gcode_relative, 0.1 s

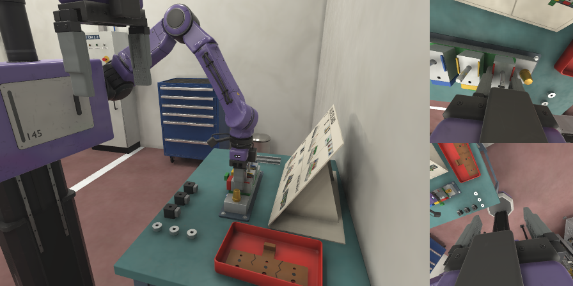R 478 -106 425, 0 0 -100, 0 -100 0, 94. L 503 298 69, 0 0 -100, 18 -98 0, 38. Base. Camera 773 -366 468, -44 82 -35, 88 47 -2

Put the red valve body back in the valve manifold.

T2 G91 G1 X0.8 Y-0.5 Z0.0 A0.0 B0.0 C0.0 S51.7
